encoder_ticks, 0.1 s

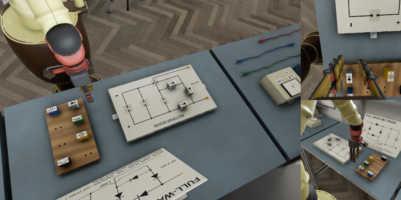R joints -15 3 32 105 1 40 -78, 490 125 104, 0 1 -100, 100 4 0, 38. Torso joints 259. Camera 883 170 743, -40 24 -88, 35 93 9
1881,2082,2410,3244,2060,2498,1155,38,259

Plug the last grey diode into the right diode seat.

1938,2068,2417,3263,2048,2490,1110,38,259
